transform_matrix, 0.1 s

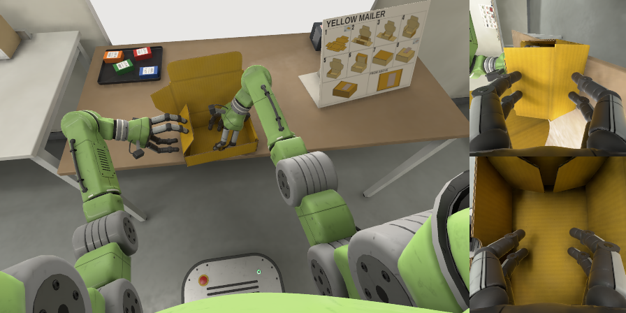R 554 -11 767, -6 49 -87, 99 11 0, 70, tips 18 -43 146, 18 43 146, -18 43 146, -18 -43 147. L 532 113 828, 10 -87 -48, -6 48 -88, 79, tips 19 45 147, 18 -50 146, -18 -52 146, -18 45 147. Base. Camera 94 -8 1425, 49 -7 -87, -13 -99 0
right matrix: -0.097 0.994 -0.058 0.554 0.865 0.113 0.488 -0.011 0.492 -0.002 -0.871 0.767; gripper: 0.070; thumb: 0.018 -0.043 0.146; index: 0.018 0.043 0.146; middle: -0.018 0.043 0.146; ring: -0.018 -0.043 0.147
left matrix: -0.994 -0.059 0.097 0.532 -0.114 0.480 -0.870 0.113 0.005 -0.875 -0.484 0.828; gripper: 0.079; thumb: 0.019 0.045 0.147; index: 0.018 -0.050 0.146; middle: -0.018 -0.052 0.146; ring: -0.018 0.045 0.147
base: 0.000 0.000 0.000

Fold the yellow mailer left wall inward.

right matrix: -0.096 0.994 -0.056 0.551 0.861 0.112 0.496 -0.010 0.499 -0.001 -0.867 0.753; index: 0.018 0.042 0.146; middle: -0.018 0.050 0.147; ring: -0.018 -0.038 0.148
left matrix: -0.993 -0.066 0.093 0.533 -0.114 0.519 -0.847 0.110 0.008 -0.852 -0.523 0.825; gripper: 0.074; thumb: 0.019 0.046 0.147; index: 0.018 -0.045 0.147; middle: -0.018 -0.047 0.147; ring: -0.018 0.046 0.147
